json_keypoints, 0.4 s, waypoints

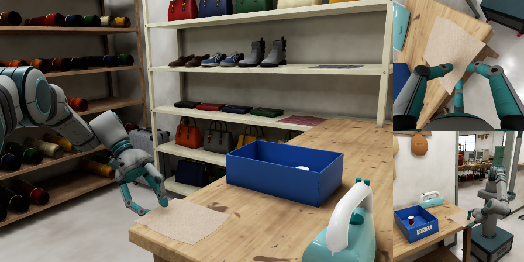R 617 256 12, 0 -70 -71, 0 71 -70, 35, tips 0 -25 179, 24 16 179, -24 16 179. Camera 36 -379 434, 74 62 -24, 63 -77 -4
{"arm": {"points": [617.3, 339.9, 97.8, 617.2, 236.2, 31.4, 617.0, 275.7, -7.2], "thumb": [0.0, -24.9, 178.8], "index": [24.1, 15.6, 179.1], "middle": [-24.2, 15.5, 179.2]}}

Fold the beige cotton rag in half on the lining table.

{"arm": {"points": [618.2, 335.0, 106.4, 618.1, 239.2, 32.1, 618.0, 264.0, 8.1], "thumb": [0.0, -16.7, 179.3], "index": [18.0, 10.1, 179.1], "middle": [-17.8, 10.1, 179.2]}}
